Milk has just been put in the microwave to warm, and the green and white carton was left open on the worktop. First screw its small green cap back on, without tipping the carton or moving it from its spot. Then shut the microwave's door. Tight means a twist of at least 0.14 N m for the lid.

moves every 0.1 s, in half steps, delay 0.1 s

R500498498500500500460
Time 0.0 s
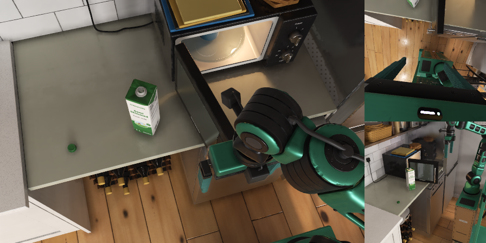C566 R529680298500600500597500525128e612640243

R487502501500498500460
R465510508500496500460
R438518516500492500500
R420524524500490500460
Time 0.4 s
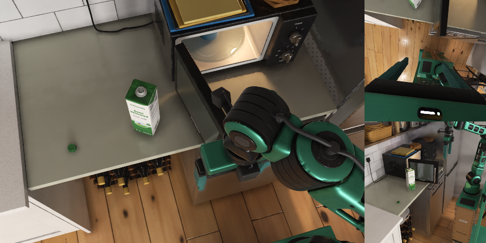C566 R523682300500600500596500528098e610639245

R411528528500490500482
R407528529501488502500
R407528527501488502500
R405528528500488502500
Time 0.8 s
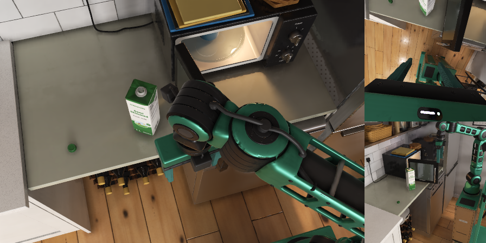C566 R504688306500600500593500536088e595638255

R403530528500488500500
R404530524500488500500
R403530526500488502500
R407530529501490502500
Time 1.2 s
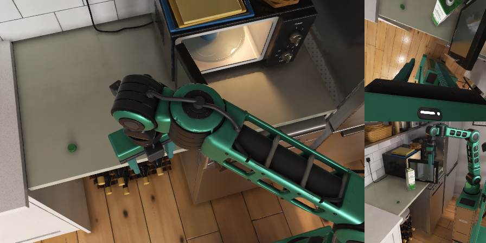C566 R480696314501600500589499545070e571642270

R407530527501490502500
R403530528500488502500
R410528530500488502500
R414528524501490502500
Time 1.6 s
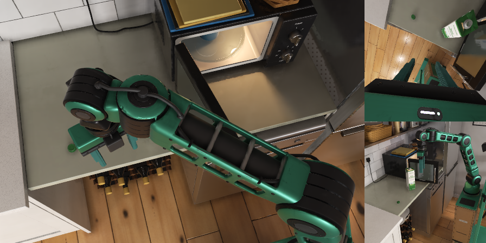C566 R462701320501600499585500552070e557648276

R432522518502492500500
R450516512502494500500
R471508507
R490502500500498502500
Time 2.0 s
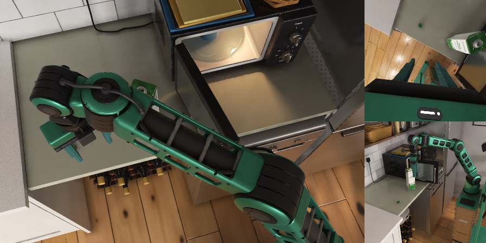C566 R448706324501600500583499556070e541657283

R499500498
hold
R501498496
hold
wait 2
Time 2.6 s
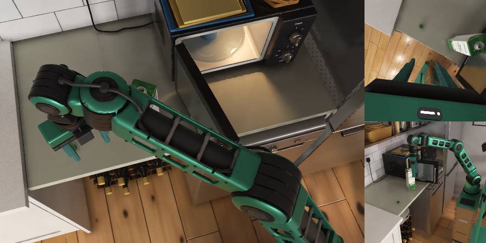C566 R447706325500600500582500557070e540658284

hold
R501498494
hold
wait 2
R490520506500490500480
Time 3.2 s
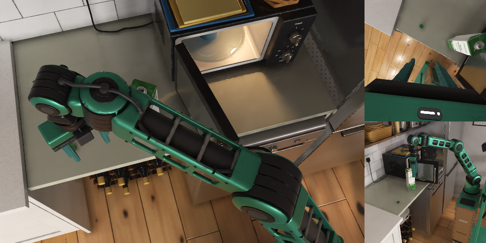C566 R447706324500600500582500557070e540658284

R477546517500480500500
R464570528500472500500
R459580533502466500500
R454586538502462500500
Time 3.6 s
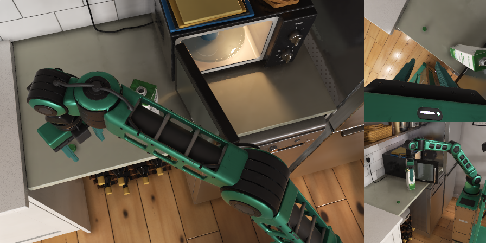C566 R441718330500600500571500570065e535662287

R454586536500462500500
R454590536500460500500
R457586535501460502500
R457584533501466502500
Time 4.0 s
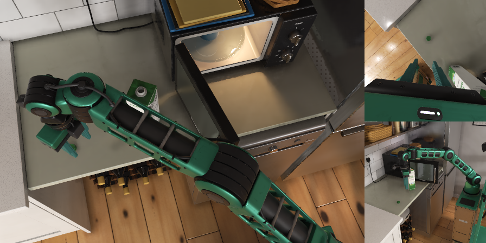C566 R431737338501600500547500588050e524674295

R460578527500476502500
R464574520500484500500
R465574518502488500500
R470562511502490500500
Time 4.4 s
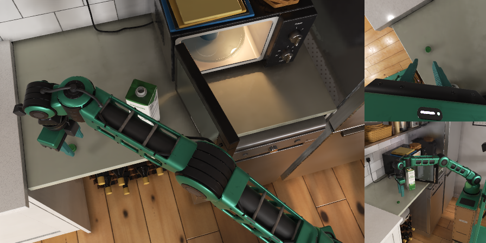C566 R422755345501600500531500595050e515688301

R477546509500492502500
R489526503
R500508498502498500500
hold
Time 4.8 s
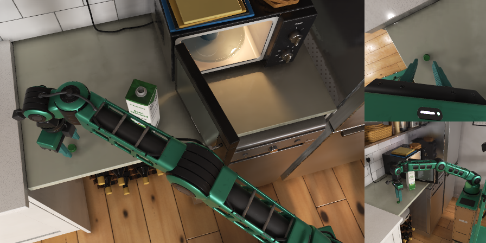C566 R418763347500600499527501596050e510698304

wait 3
R503500497
hold
hold
R503498497
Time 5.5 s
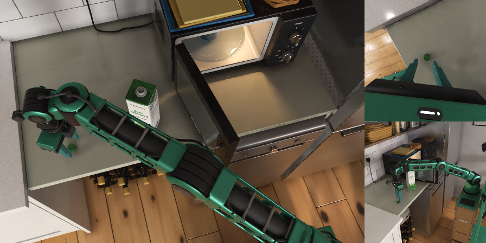C566 R418763347500600500526500597050e510697303

hold
R503502497
R499518498
R496532501e483558529
R495538503e482562531
R497534505e486554525
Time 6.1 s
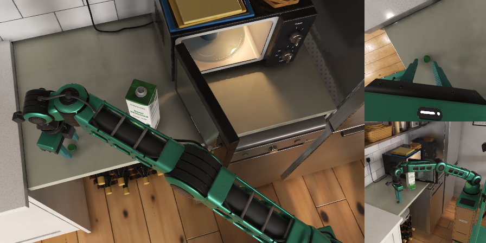C566 R417767347500600500526500597050e508700304

R496518499e489542520
R501506496
hold
R503498495500500500460
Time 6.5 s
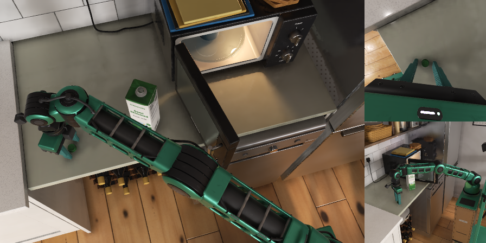C566 R416772349500600500526500597050e507703305

R503498495500500500460
R505500497500500500460
hold
R503500497500500500474
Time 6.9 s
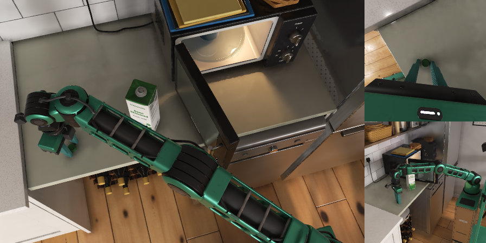C566 R416772348500600500526500596026e507703305

hold
hold
hold
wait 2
R512474493
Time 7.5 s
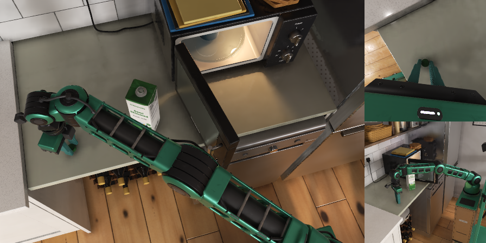C566 R415772349500600500526500596026e507704306

R523446491
R541426492502494500500
R559424494500488500500
R567418496500486500500
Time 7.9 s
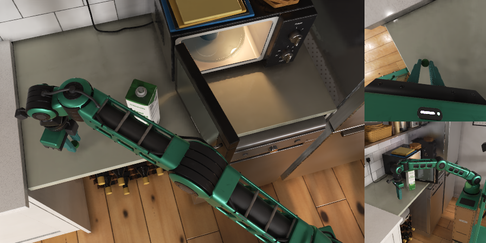C566 R422760348500600500523500597026e511695304

R569418496500486498500
R568414498500484498500
R564414501500478500500
R559412504498470500500
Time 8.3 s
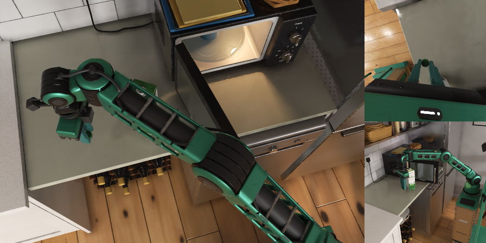C566 R436741348499600500511500599026e524678302

R556408506499462498500
R553410511500458498500
R551410512500460500500
R553412517500458498500e516516543
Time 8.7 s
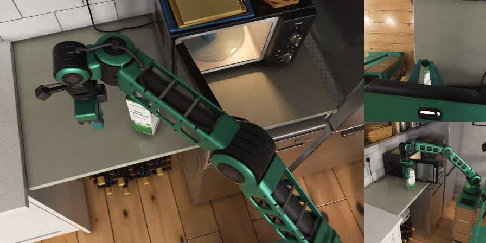C566 R448721351499600500482500598026e533672305

R557418520500454498500e517510533
R561432527500450500500e520504528
R563452536500448500500e524502528
R566474543500446500500e527502531
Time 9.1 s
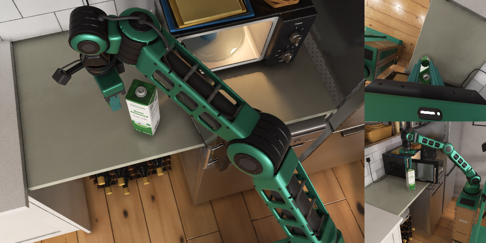C566 R460705357499600500449500586026e541668308

R567490545500448498500e528506536
R556498540502456499500e522512536
R540498530502466500500e511518538
R523498516500482500500
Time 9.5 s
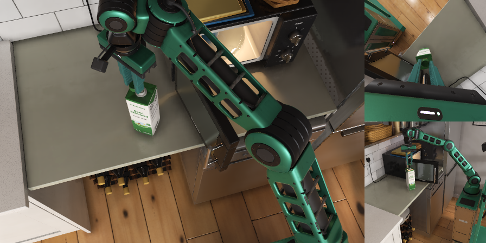C566 R474703367500600500420500560026e551664312

R511500505
hold
hold
hold
hold
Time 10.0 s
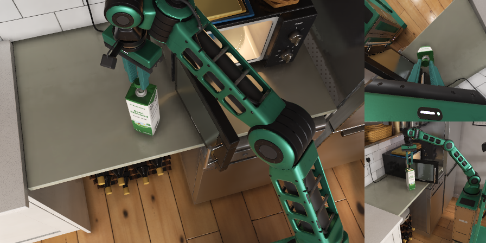C566 R475703368500600500419500558026e552664312

hold
R501498496500498500500
hold
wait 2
R502516500
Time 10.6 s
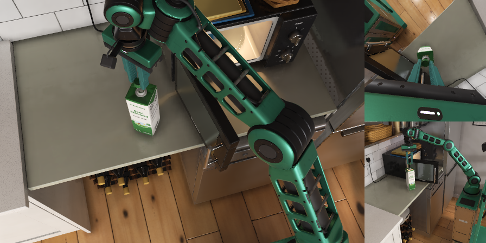C566 R475703368500600500418500558026e552665313

R503534505
R501536502
R500528498
R500522498
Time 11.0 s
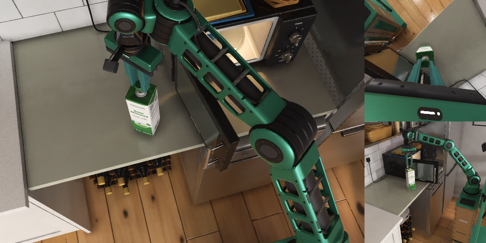C566 R475709369500600499418500558026e552664312

R502516499
R503510497
R501506496
R501506496
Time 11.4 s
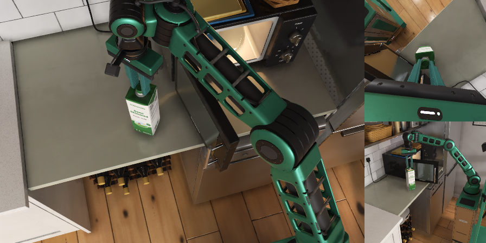C566 R475713369500600500418500558026e553663311

R501508496
R501508496
R501508496
R503506497
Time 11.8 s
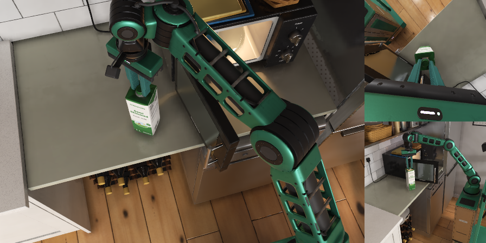C566 R475715369500600500418500558026e553663311

hold
hold
R500508498
R500510498500502500500
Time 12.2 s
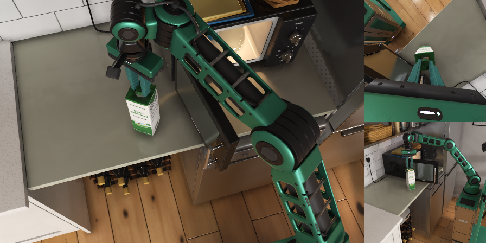C566 R475715369499600500418500558026e553663311

R501512496500510500500
R501514496500520498500
R500514498499532498500
R500514498498546500500
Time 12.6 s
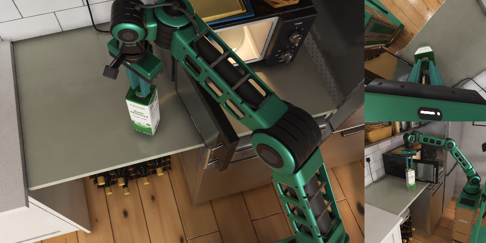C566 R475715369499600501425499566026e553662309

R501516496498560500500
R501516496499568498500
R501516496499570498500
R501516496500570500500
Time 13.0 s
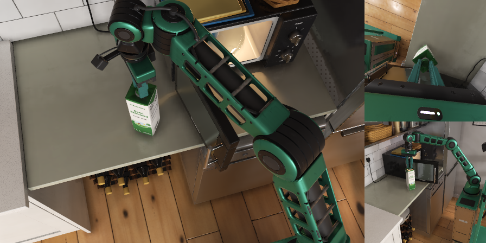C566 R475715369500600500462500593026e553660305

R501516496498572500500
R500516498498572500500
R501516496499572498500
R501516496499572498500
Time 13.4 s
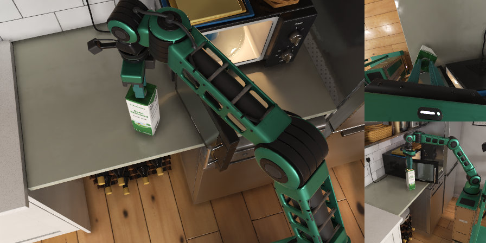C566 R475715369499600500522500598026e552657300

R501516496498572500500
R501516496498572500500
R501518496499572498500
R501518496499574498500
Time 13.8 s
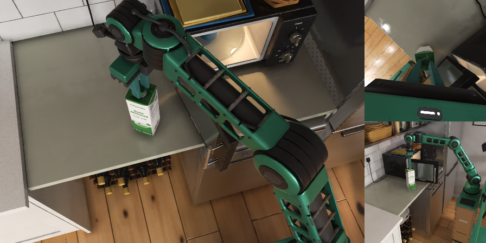C566 R475715369499600501564500577026e552657298

R501518496498572500500
R501518496498570500500
R500518498499570498500
R500518498499572498500
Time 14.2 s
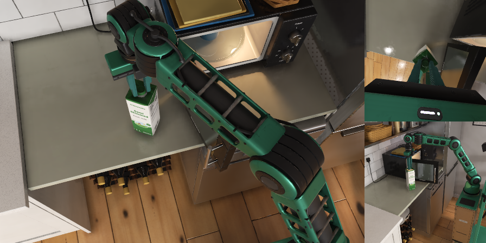C566 R475715369499600500594500533026e550657296

R501518496498572500500
R501518496500574500500
R500518498499572498500
R500518498499572498500
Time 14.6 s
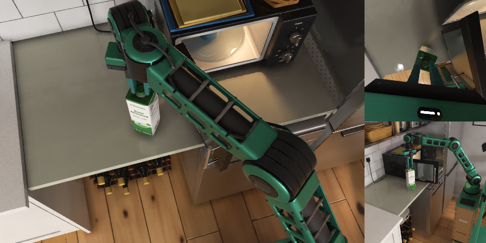C566 R475715369499600501598501479026e547658295

R500518498499572498500
R501520496500572498500
R500520498499572498500
R500520498499570498500
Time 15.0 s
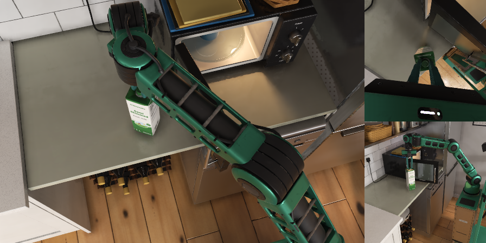C566 R475715369500600501573501431026e542660294

R500520498499572498500
R500520498500572498500
R500520498499572498500
R500520498499572498500
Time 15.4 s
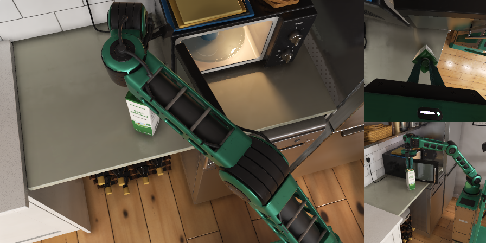C566 R475715369500600500527500404026e536664294

R500520498500572498500
R501520496500572498500e474534529
R500520498498572500500e487526530
R500520498498570500500e489524530
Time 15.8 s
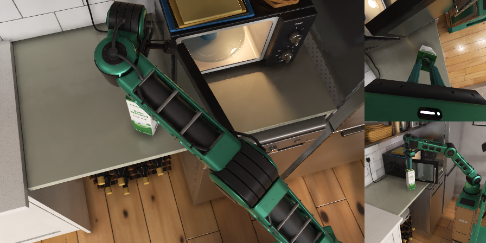C566 R475715369500600501473500404026e531667294

R500520498499562498500e485526529
R500520498498554500500e487526530
R501520496498542500500e485526529
R501518496499532498500e485526529
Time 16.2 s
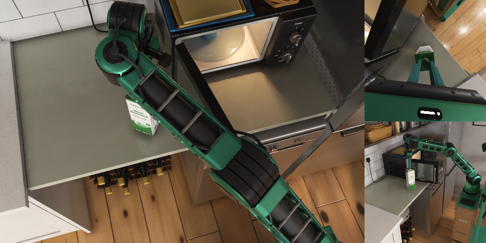C566 R475715369499600500436499423026e532667294

R499518496499522498500e487524528
R499518498500514500500e489522528
R499518498500510500500e487524530
hold
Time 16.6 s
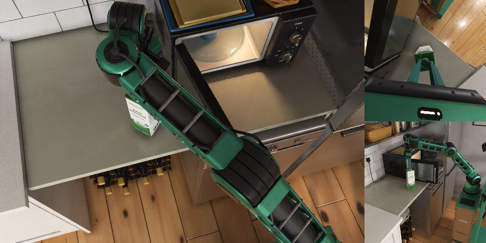C566 R475715369499600500426500432026e532667294

hold
R500508498
R500500498499502498518
R501498496
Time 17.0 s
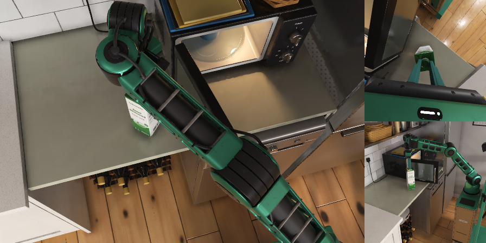C566 R475715369500600500426500433026e532667294

hold
hold
R501496496
R501474496e495516528
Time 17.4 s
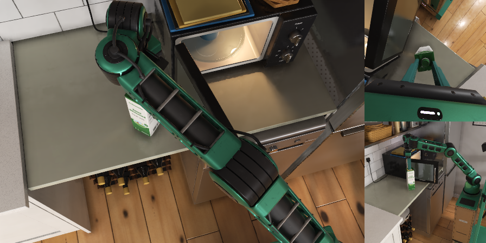C566 R475715369501600499425500433044e532667294

R503452495502498500500e500514527
R515452489501482502500
R523468483500464502500
R538482478500448500500
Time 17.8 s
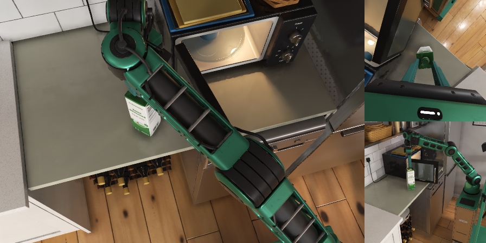C566 R477707368500600500432500426044e534665293

R544496472500436500460
R549502469500432500460
R548506471500432500460
R546508472500432500467
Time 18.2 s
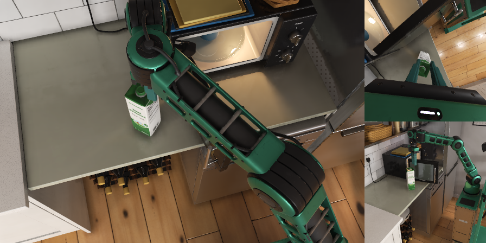C566 R486707363501600499474500403018e548655287

R541508475500434500500
R537510476500434500500
R539512475500432502500
R541512475500432502500
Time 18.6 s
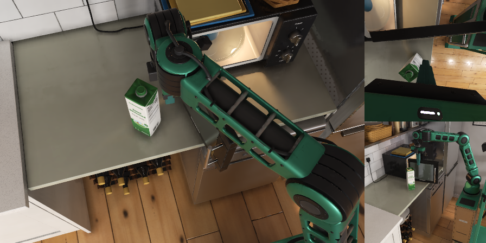C566 R495710358501600500526500403000e562647283

R543514476500434500500
R541514475500436500500
R536512478500444500500
R527508482500458500500
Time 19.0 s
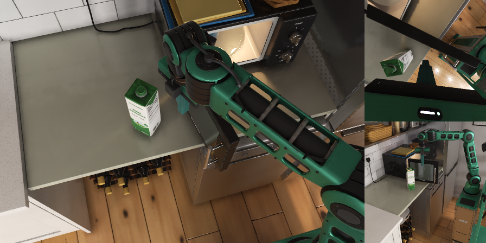C566 R504714353500600500569500428000e575643278

R516504485500472500500
R510500494500486500500
R503498497
hold
